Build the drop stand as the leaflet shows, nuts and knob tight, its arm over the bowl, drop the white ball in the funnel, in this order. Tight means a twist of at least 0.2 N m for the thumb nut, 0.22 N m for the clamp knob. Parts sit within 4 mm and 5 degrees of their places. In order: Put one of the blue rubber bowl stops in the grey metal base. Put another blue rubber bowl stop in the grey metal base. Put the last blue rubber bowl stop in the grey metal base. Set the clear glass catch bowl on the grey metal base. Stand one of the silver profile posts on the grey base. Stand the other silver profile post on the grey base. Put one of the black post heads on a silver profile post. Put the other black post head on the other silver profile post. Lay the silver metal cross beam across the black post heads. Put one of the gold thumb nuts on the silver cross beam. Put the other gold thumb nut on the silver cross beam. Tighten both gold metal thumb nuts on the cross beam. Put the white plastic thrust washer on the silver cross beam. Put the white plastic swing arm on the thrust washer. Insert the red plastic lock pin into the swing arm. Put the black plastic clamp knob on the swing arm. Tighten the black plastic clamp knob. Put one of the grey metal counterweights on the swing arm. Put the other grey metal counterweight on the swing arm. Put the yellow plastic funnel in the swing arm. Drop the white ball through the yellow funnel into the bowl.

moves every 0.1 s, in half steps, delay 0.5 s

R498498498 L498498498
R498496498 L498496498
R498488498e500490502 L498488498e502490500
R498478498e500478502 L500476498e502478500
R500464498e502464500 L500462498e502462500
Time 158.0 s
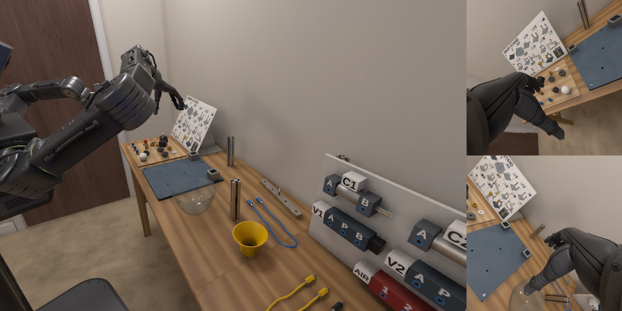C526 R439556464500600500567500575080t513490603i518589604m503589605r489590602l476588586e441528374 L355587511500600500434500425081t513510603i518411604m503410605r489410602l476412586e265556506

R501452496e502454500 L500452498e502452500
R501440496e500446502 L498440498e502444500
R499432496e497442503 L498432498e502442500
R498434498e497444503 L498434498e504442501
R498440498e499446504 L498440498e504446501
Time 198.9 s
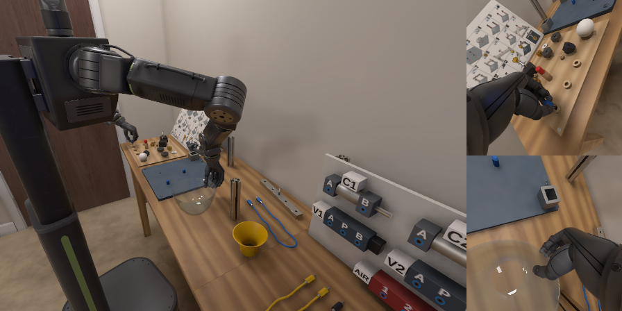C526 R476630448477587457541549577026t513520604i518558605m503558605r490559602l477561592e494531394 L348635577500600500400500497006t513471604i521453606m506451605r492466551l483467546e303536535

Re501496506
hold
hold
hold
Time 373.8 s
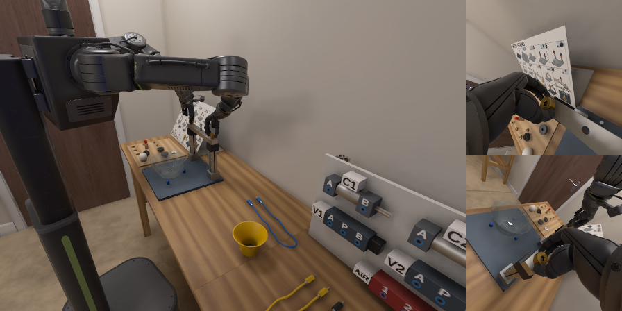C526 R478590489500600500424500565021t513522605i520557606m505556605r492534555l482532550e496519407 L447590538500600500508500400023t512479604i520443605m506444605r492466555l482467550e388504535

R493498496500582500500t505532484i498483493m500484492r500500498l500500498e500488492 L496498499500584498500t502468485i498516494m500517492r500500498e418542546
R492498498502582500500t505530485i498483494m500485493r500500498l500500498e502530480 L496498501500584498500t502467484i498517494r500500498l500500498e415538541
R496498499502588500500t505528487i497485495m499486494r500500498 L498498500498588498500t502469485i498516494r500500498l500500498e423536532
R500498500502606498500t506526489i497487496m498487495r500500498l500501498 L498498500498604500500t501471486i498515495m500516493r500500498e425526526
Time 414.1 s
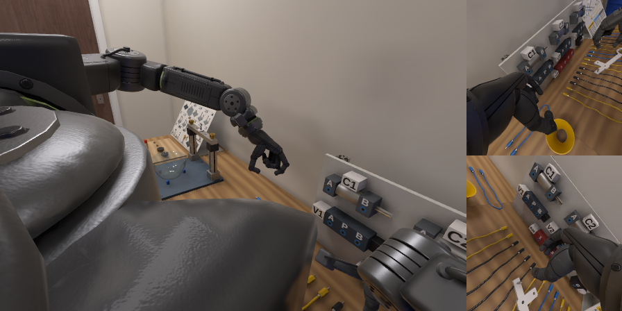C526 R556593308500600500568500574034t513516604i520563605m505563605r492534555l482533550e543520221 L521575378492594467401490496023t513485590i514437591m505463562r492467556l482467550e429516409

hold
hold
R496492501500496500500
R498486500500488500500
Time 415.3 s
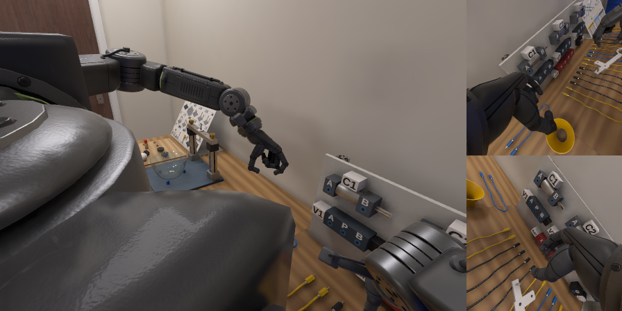C526 R555590308500600500560500580034t513516604i520563605m505563605r492534555l482533550e541519218 L521575378492594467401490496023t513485590i514437591m505463562r492467556l482467550e430516409

R508530473502450498500
R509534469500450498500
R509538469500450498500
R509540469500450500500
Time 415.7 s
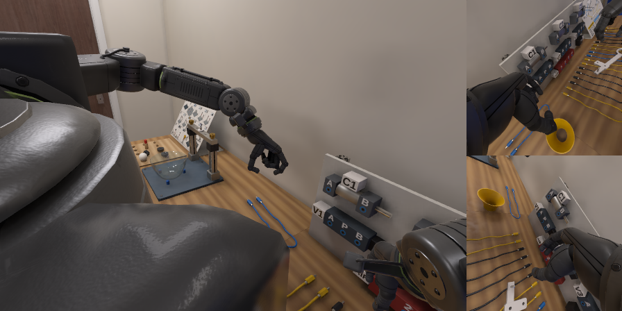C526 R555584308500600500540500592034t513516604i520563605m505563605r492534555l482533550e538519214 L521575378492594467401490496023t513485590i514437591m505463562r492467556l482467550e430516409

R508542471500450500500
R507542469500450500500
R507540469500450498500
R507538469500450498500
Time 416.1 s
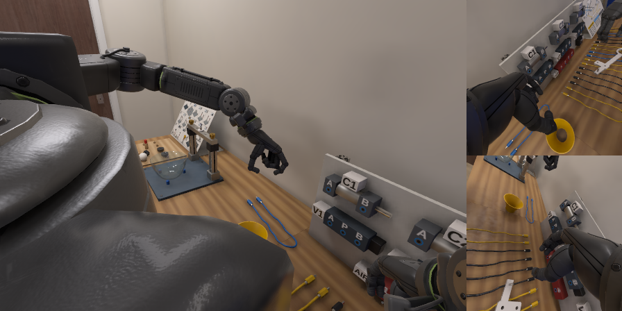C526 R557587304500600500513500599034t513516604i520563605m505563605r492534555l482533550e536520213 L521575378492594467401490496023t513485590i514437591m505463562r492467556l482467550e430516409

R504538470500450500500
R504540470498450500500
R507540469498450500500
R507540469500450500500
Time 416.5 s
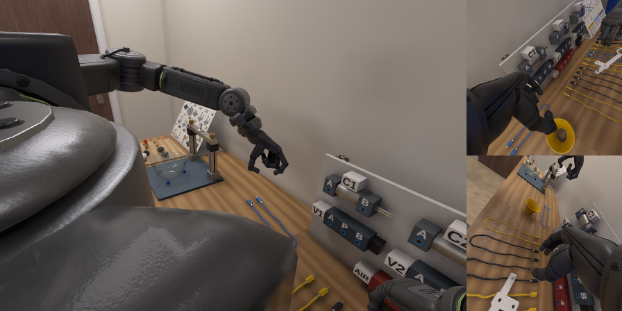C526 R558594299500600500485500599034t513516604i520563605m505563605r492534555l482533550e538520215 L521575378492594467401490496023t513485590i514437591m505463562r492467556l482467550e430516409

R506540471500450498500
R506540471500452498500
R506538471498452498500
R508538471498450500500
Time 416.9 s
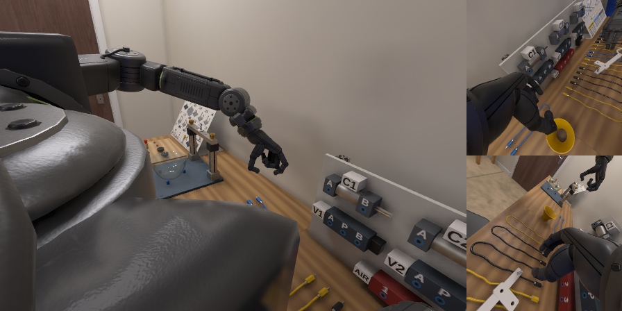C526 R560602293500600500455500589034t513516604i520563605m505563605r492534555l482533550e541520219 L521575378492594467401490496023t513485590i514437591m505463562r492467556l482467550e430516409

R508538471498450500500
R509538469500450500500
R509538469500450500500
R508540471500450500500
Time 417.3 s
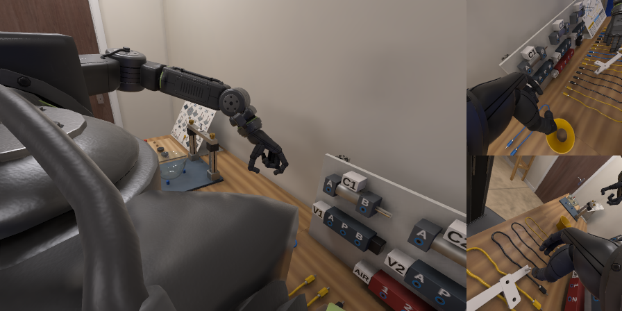C526 R561608289500600500434499576034t513516604i520563605m505563605r492534555l482533550e545522224 L521575378492594467401490496023t513485590i514437591m505463562r492467556l482467550e430516409

R508540471498450500500
R508540471498452498500
R511540470498452498500
R509540469500452498500
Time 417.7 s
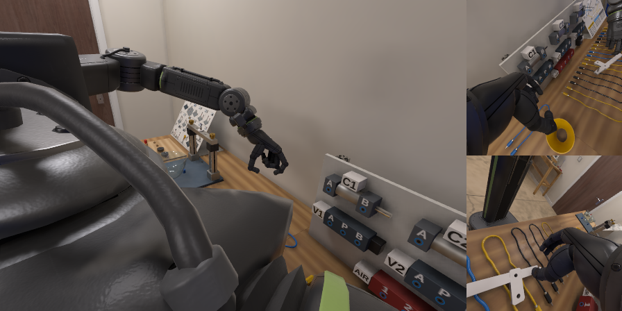C526 R563615283500600500414500551034t513516604i520563605m505563605r492534555l482533550e548524231 L521575378492594467401490496023t513485590i514437591m505463562r492467556l482467550e430516409

R509540469500450500500
R506540471500452500500
R506540475498456500500
R502540480498464498500
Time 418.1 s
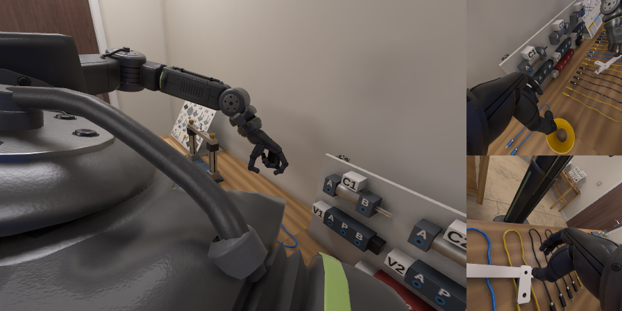C526 R565622279500600500403500525034t513516604i520563605m505563605r492534555l482533550e550528238 L521575378492594467401490496023t513485590i514437591m505463562r492467556l482467550e429516409

R501532486498476498500
R498526491498486498500
R497514495
hold
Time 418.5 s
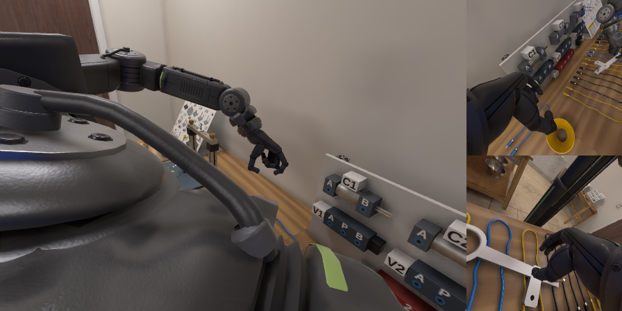C526 R567628274499600501400499501034t513516604i520563605m505563605r492534555l482533550e551533244 L521575378492594467401490496023t513485590i514437591m505463562r492467556l482467550e429516409

hold
hold
hold
hold
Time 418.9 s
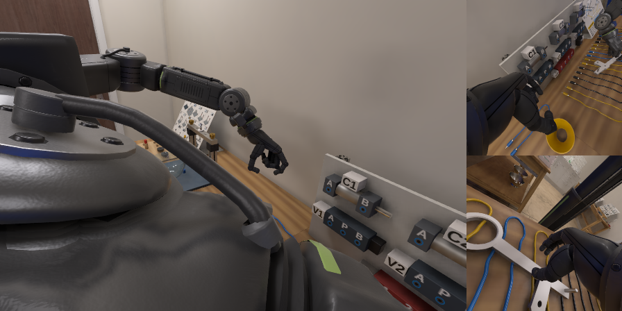C526 R568635271500600500402500482034t513516604i520563605m505563605r492534555l482533550e551537248 L521575378492594467401490496023t513485590i514437591m505463562r492467556l482467550e429516409

hold
hold
R496496501
hold
hold
R498498500
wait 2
Rt499498501i500504501m500501500r500500501
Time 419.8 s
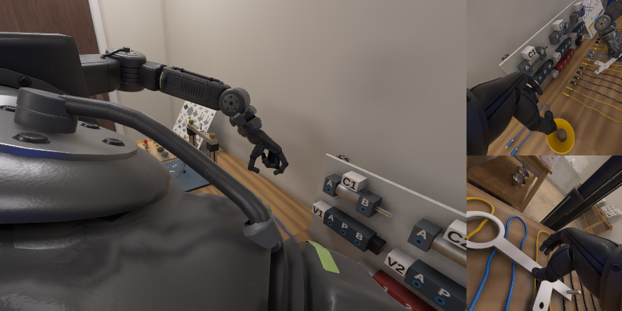C526 R568636271500600500402500481034t513516604i520563605m505563605r492534555l482533550e551537248 L521575378492594467401490496023t513485590i514437591m505463562r492467556l482467550e430516409

Rt499490502i500512502m500508501r500498510l501498505
Rt500481500i499519500m499518501r499506532l501501522
Rt500478498i498519498m498522500r497539545l498521539
Rt500483498i498514498m498519499r498553534l493550532
Ri499508498l493550514
Rr500521500l497535496
Rr500510499l500512495
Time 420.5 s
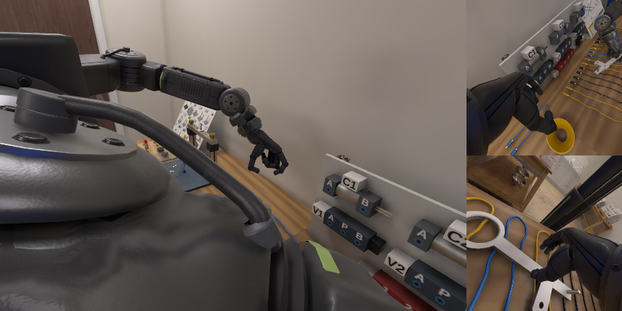C526 R568636271500600500402500481047t512509606i520571607m505568606r492532562l483531553e551537248 L521575378492594467401490496023t513485590i514437591m505463562r492467556l482467550e430516409

Rt500507501i500498500m500497499r500499499l501491503
Rt500512501i500493500m500491499r500491500l500491504
Rt500516501i500490500m500488500r500489500l500492504
Rt500514500m500487500r500488500l500492501
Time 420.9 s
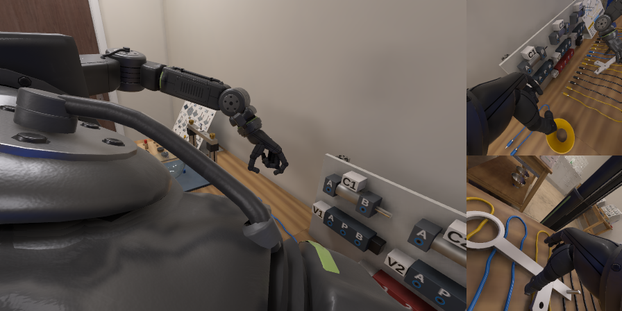C526 R568636271500600500402500481080t512490603i518587605m503589606r489582603l476579590e551537248 L521575378492594467401490496023t513485590i514437591m505463562r492467556l482467550e430516409

Rt500507500i500491499m500487500r500489500
Rt500506500i500491500m500489500r500495500
Rt500506500i500498500m500500501r500498500l500501500
Rt501516499i500496500m500499500r500498500l501500500
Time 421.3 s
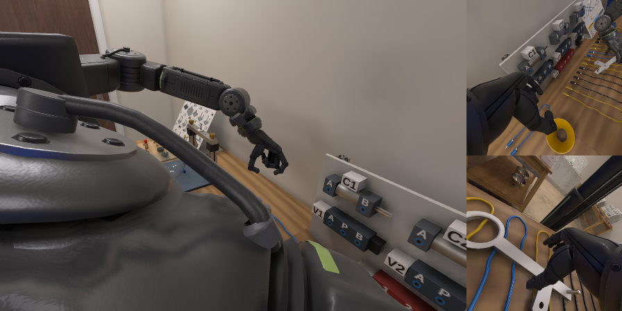C526 R568636271500600500402500481071t512499604i518581606m503584605r489580602l476576591e551537248 L521575378492594467401490496023t513485590i514437591m505463562r492467556l482467550e430516409

Rt500501500i500499500m500499500l500499500
Rt501508499i500492499m500494499
Rt500494500i500498500m500497500
R500502500
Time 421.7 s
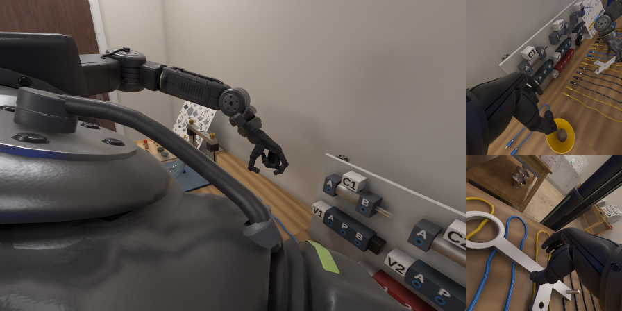C526 R568636271500600500402500481046t512510604i518569605m503569605r489569602l477569592e551537248 L521575378492594467401490496023t513485590i514437591m505463562r492467556l482467550e430516409

R502506500e502506519
R505516503i500501500
R505524503
R503534503
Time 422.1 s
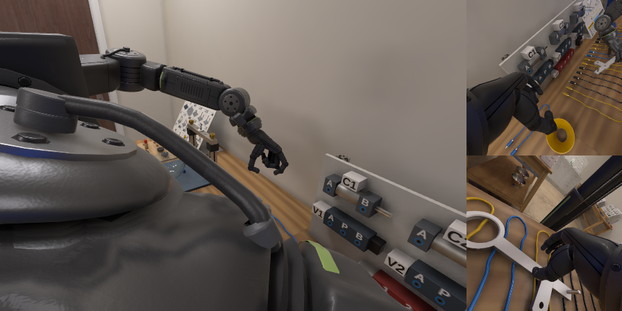C526 R568636271500600500402500481035t513518604i518565605m503567605r489567602l477568592e551537248 L521575378492594467401490496023t513485590i514437591m505463562r492467556l482467550e430516409

R500538502
R498532500
R498524502
hold
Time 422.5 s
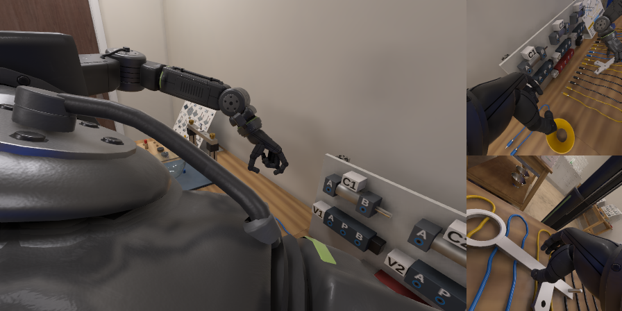C526 R569638271500600500402500481041t513513604i518566605m503566605r489567602l477568592e551538250 L521575378492594467401490496023t513485590i514437591m505463562r492467556l482467550e430516409

R498504500
hold
hold
Rt500505500i500494500m500494500r500494500l500494500
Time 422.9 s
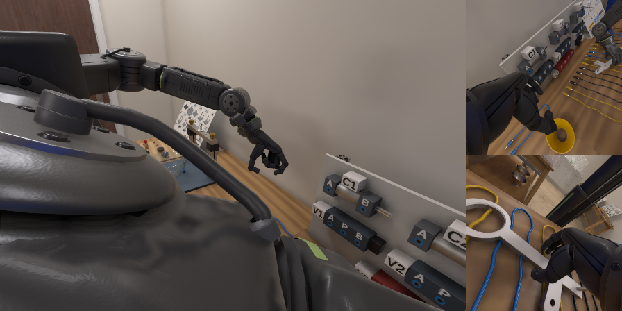C526 R569644271500600500402500481041t513513604i518566605m503566605r489567602l477568592e550544254 L521575378492594467401490496023t513485590i514437591m505463562r492467556l482467550e430516409

Rt500511500i500489500m500489500r500489500l500488500
Rt500512500i500488500m500488500r500487500l500488500
Rt500510500i500495500m500495500r500494500l500495500
Rt500502501i500494500m500495500r500495500l501496500
Rt500507498i500495499m500498499r500498499l501496500
Rt501517494i500490497m500495498r500496499
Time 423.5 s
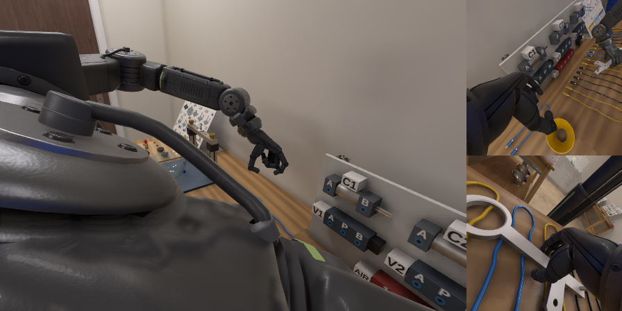C526 R569645271500600500402500481039t513513604i518565605m503565605r489566602l477567592e550545255 L521575378492594467401490496023t513485590i514437591m505463562r492467556l482467550e430516409

Rt503526490i499487495m500494497r500496499
hold
Rt503526490i499485495m500491497r501496499l500497500
Rt502525490i500484495r501496499
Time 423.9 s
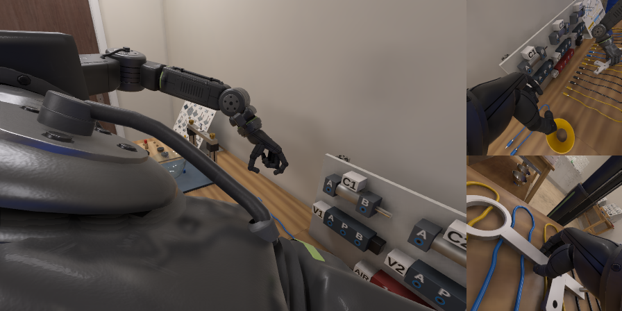C526 R569645271500600500402500481021t513522605i518555606m503555606r489555603l477555592e550545255 L521575378492594467401490496023t513485590i514437591m505463562r492467556l482467550e430516409

hold
Rm501492497
hold
R498492500
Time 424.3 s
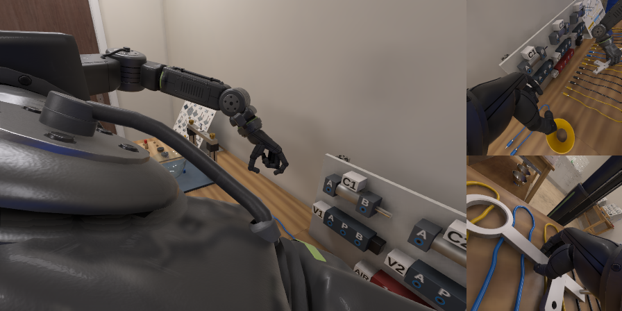C526 R569645271500600500402500481018t513524604i517555605m503555605r489554603l477553592e550545255 L521575378492594467401490496023t513485590i514437591m505463562r492467556l482467550e430516409

R498486500
R498478500
R496472499
R494474501
hold
R496490501
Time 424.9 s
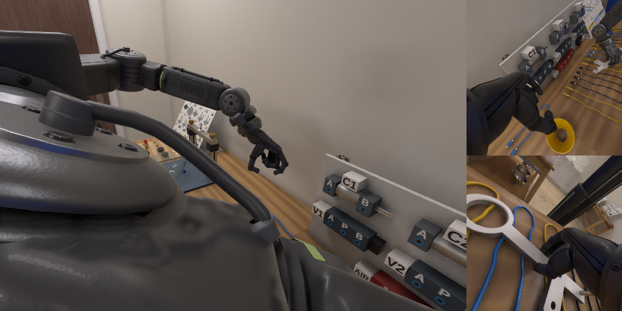C526 R569645271500600500402500481018t514524604i518555606m503554605r490554603l477550592e550545255 L521575378492594467401490496023t513485590i514437591m505463562r492467556l482467550e430516409

hold
Rt500525490
hold
R498494500
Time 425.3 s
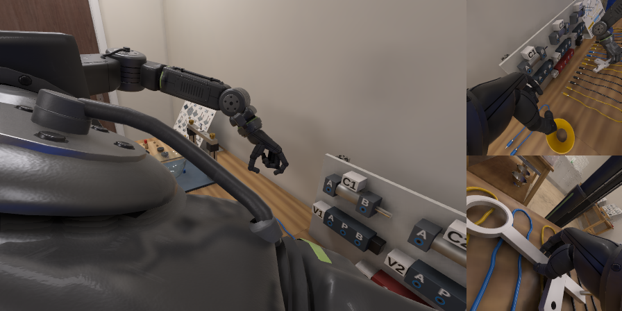C526 R569641271500600500402500481018t514524604i518555606m503554605r490554603l477550592e551542253 L521575378492594467401490496023t513485590i514437591m505463562r492467556l482467550e429516409

R498482500
R498466500
R498438498e508452471
R498414498
R498398498t500524491
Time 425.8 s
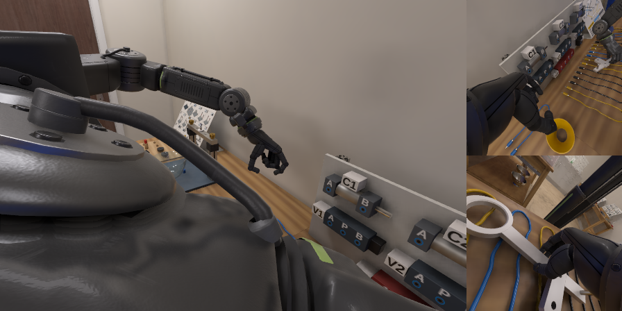C526 R569641271500600500402500481018t514524604i518555606m503554605r490554603l477550592e551541252 L521575378492594467401490496023t513485590i514437591m505463562r492467556l482467550e429516409

R498396500
R498410500
R498432502
R498460502
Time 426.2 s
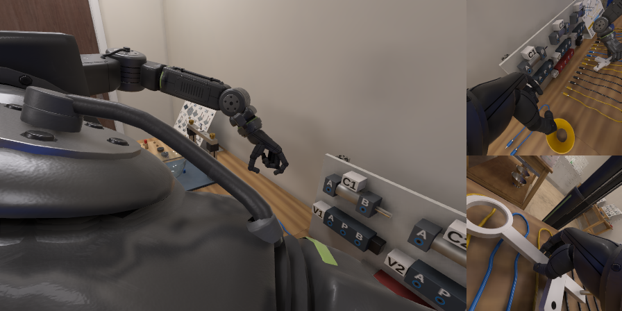C526 R569636271500600500402500481018t514524604i518555606m503554605r490554603l477550592e551538250 L521575378492594467401490496023t513485590i514437591m505463562r492467556l482467550e429516409

R496480501
hold
hold
hold
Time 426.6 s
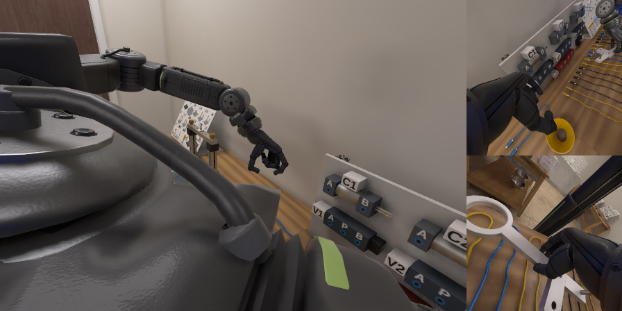C526 R569621271501600500402501481018t514523604i518554606m503554605r490554603l477550592e551528241 L521575378492594467401490496023t513485590i514437591m505463562r492467556l482467550e429516409

hold
B500506498
B500517496
B499531493
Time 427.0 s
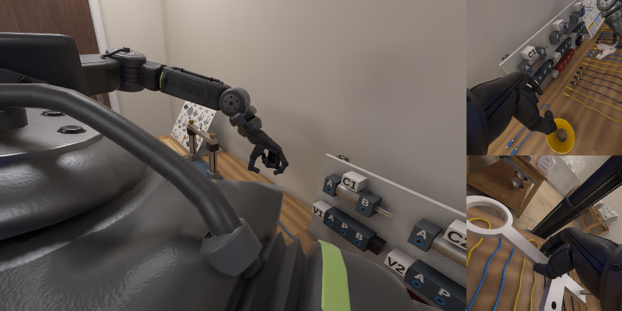C526 R569616271500600500402500481018t513523604i518554606m503554605r490554603l477550592e551526238 L521575378492594467401490496023t513485590i514437591m505463562r492467556l482467550e429516409

B499543490
R490492506 B499553487
B500561485
B500566485
B499568484
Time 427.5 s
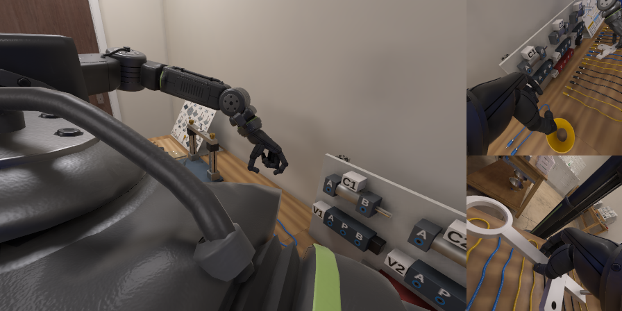C526 R569616271500600500402500481018t513523604i518554606m503554605r490554603l477550592e549526240 L521575378491594467401490497023t513485590i514437591m505463562r492467556l482467550e428516411

B499567484
B499564484
B500559486
B499552488
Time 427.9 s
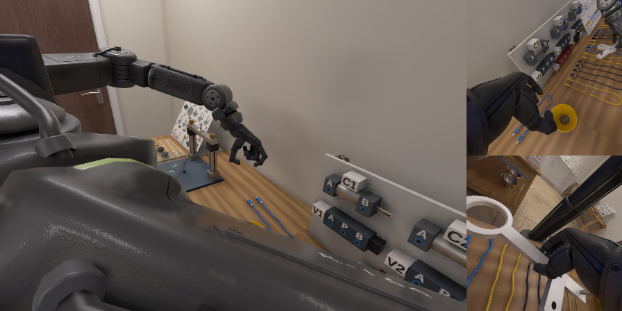C526 R554616280500600500401500484018t513523604i518554606m503554605r490554603l477550592e532526249 L509574389491594467400490500023t513485590i514437591m505463562r492467556l482467550e417516425

B499541490
Rt499524491m500493498 B499529493
B500516496
B502508498
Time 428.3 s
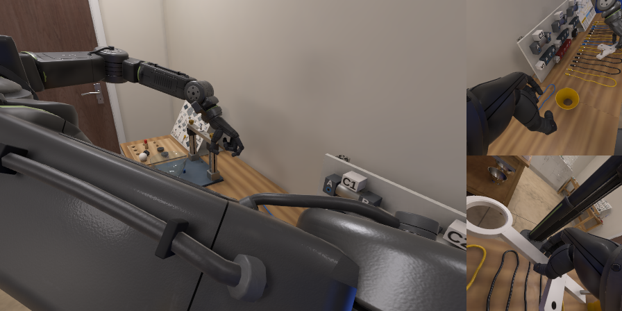C526 R534616293500600500401500488018t513523604i518554606m503554605r490554603l477550592e510526264 L494575404489594468401490504023t513485590i514437591m505463562r492467556l482467550e404516444

B506509497
B512518495
Rt500523491i499486495 B519529493
Rt500522492 B525539491
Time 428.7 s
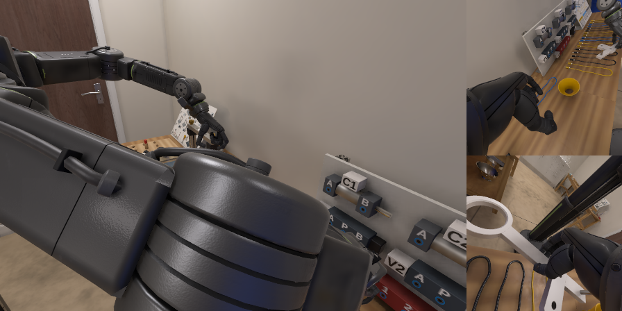C526 R518615305501600499400500492018t513523604i518554606m503554605r490554603l477550592e497526274 L482575417488594468401490508023t513485590i514437591m505463562r492467556l482467550e396516456

B530547488
B534552486
B536556486
B537558485
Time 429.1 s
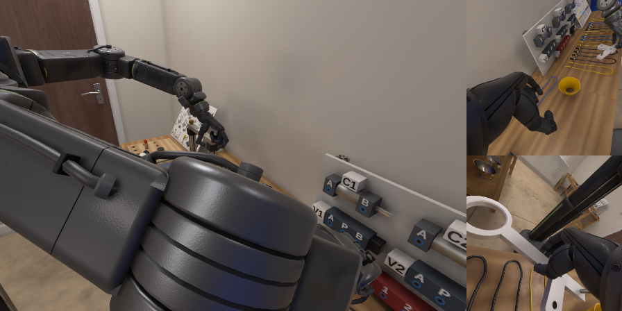C526 R518617306500600500400500493018t513523604i518554606m503554606r490554603l477550592e495526278 L483574418487594469401490509023t513485590i514437591m505463562r492467556l482467550e395516461

B537558485
B536555486
B534551487
B530546488
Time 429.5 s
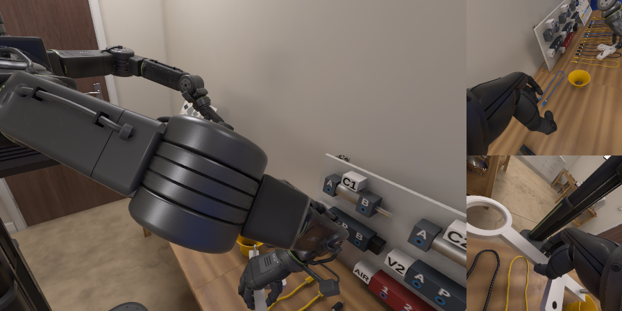C526 R514616323500600499400500496018t513523604i518554606m503554606r490554603l477550592e490526296 L482575436487594468401490511023t513485590i514437591m505463562r492467556l482467550e396516482

B525538490
B518529493
B512519495
B506509497
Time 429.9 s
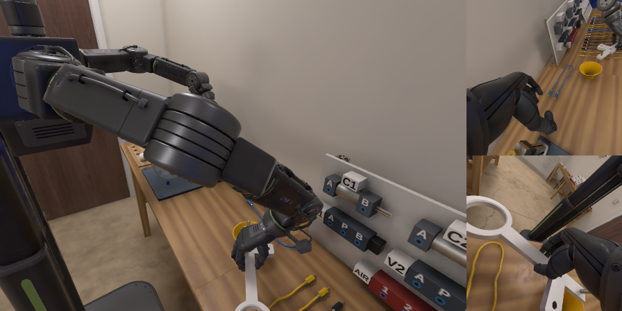C526 R510616347500600500400500500018t513523604i518554606m503554606r490554603l477550592e485526319 L483575461485594469402490516023t513485590i514437591m505463562r492467556l482467550e400516509

hold
hold
hold
hold
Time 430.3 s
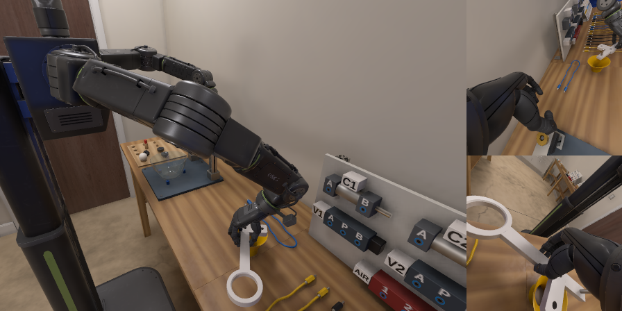C526 R508616363500600499400500503018t513523604i518554606m503554606r490554603l477550592e482526334 L485575478485594469402490519023t513485590i514437591m505463562r492467556l482467550e402516528

hold
hold
hold
hold
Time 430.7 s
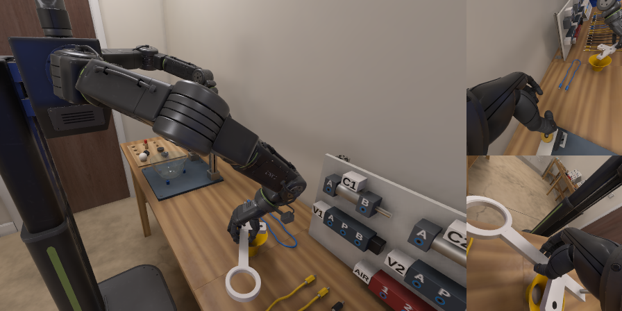C526 R508616364500600500400500504018t513523604i518554606m503554606r490554603l477550592e482526337 L485574479484594470402490519023t513485590i514437591m505463562r492467556l482467550e403516530

R495494513500502500500 L486502509
R491488533500506500500 L473504523502500498500
R482478564500510500500 L449510546505500497500
R474468591500516500500 L429512564507500495500
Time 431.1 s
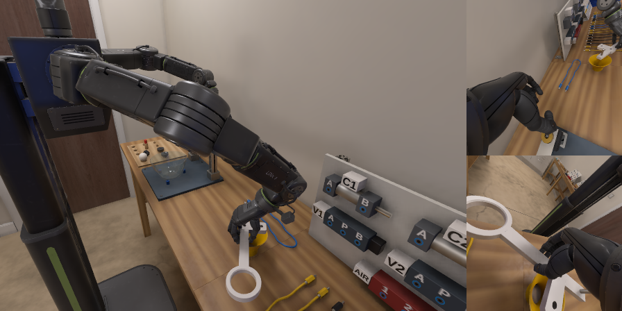C526 R508616364500600500400500504018t513523604i518554606m503554606r490554603l477550592e482526337 L485575480484594470402490519023t513485590i514437591m505463562r492467556l482467550e403516530

R469460612500520500500e515488524 L409516578510502494500e407498541
R466456626500522500500e520488531 L397520588511502494500e396498547
R462456635500524500500e524488540 L388522590511502494500e382502542
R457458638500524500500e523490544 L385522594511502496500e374506534
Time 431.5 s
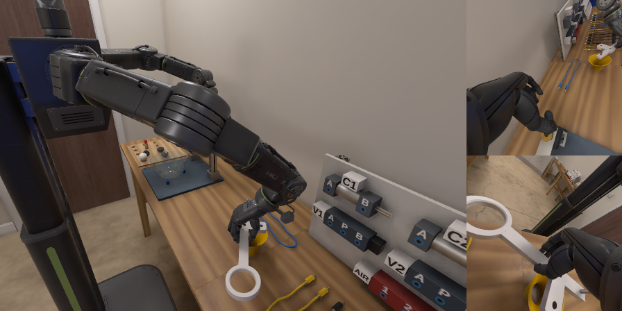C526 R508616366500600500400500505018t513523604i518554606m503554606r490554603l477550592e482526337 L484575481484594470402490519023t513485590i514437591m505463562r492467556l482467550e402516531

R455458638502524500500e524490548 L385522594511502496500e372510525
R454458635502524500500 L387522594511502496500e374508515
R452458635502524500500 L387522596511502494500e374510505
R448456634500526500500t501522492 L387520596511502494500
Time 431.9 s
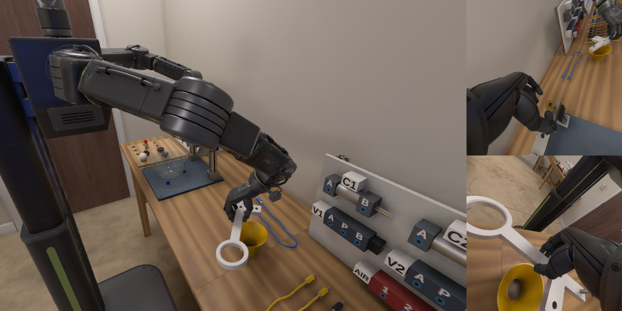C526 R504610382500600499401500514018t513523604i518554606m503554606r490554603l477550592e484524340 L472578492488596475402492519023t513485590i514437591m505463562r492467556l482467550e388516538

R447456632502526500500 L386520598513502495500
R445456631502526500500 L387520596513502497500
R443458629502524500500e520486576 L387520594513502497500
R443458631502524500500e518482584 L388520590511502496500
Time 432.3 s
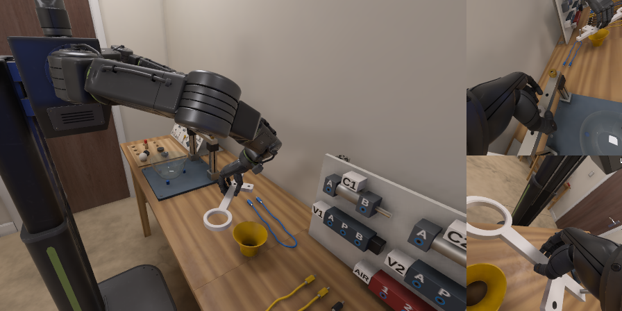C526 R498605402500600499403501526018t512523604i518554606m503554606r490554603l477550592e488522347 L456581506490598480402494519023t513485590i514437591m505463562r492467556l482467550e366517543

R443458629502524500500e515478589 L386524590511502494500
R443456629502524498500 L388524590511500494500
R443456629502524498500 L395522588511500494500
R441456628502526498500e501474598 L404520581511500496500
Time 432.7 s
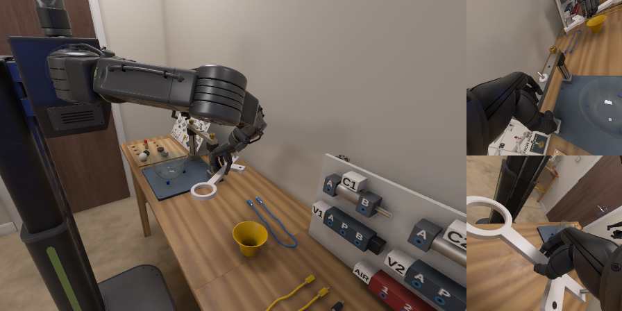C526 R490597426500600499409501541018t513523604i518554606m503554606r490554603l477550592e492521357 L436585524494599488402497520023t513485590i514437591m505463562r492467556l482467550e345518542

R440456626502526500500e495472607 L427514564509502496500
R434456623502524500500e489468608 L447510546
R431456620502524500500e481464606 L470506524504502499500
R429456620502524500500e474466609
